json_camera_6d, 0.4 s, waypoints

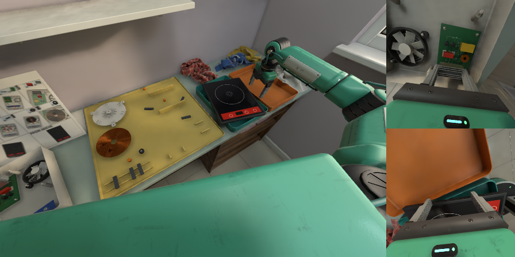R 349 -219 712, 0 55 83, 26 80 -53, 100. L -738 206 471, 0 54 84, -72 58 -38, 57. Base. Camera 1358, 0 -55 -83
{"right": {"position": [0.349, -0.219, 0.712], "rotation": [0.965, -0.218, 0.149, 0.264, 0.805, -0.532], "gripper": 0.100}, "left": {"position": [-0.738, 0.206, 0.471], "rotation": [0.691, 0.606, -0.394, -0.723, 0.580, -0.376], "gripper": 0.057}, "base": [0.000, 0.000, 0.000]}

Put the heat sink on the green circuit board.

{"right": {"position": [0.349, -0.219, 0.712], "rotation": [0.965, -0.217, 0.150, 0.264, 0.805, -0.531], "gripper": 0.100}, "left": {"position": [-0.736, 0.207, 0.474], "rotation": [0.691, 0.606, -0.394, -0.723, 0.580, -0.376], "gripper": 0.047}, "base": [0.000, 0.000, 0.000]}
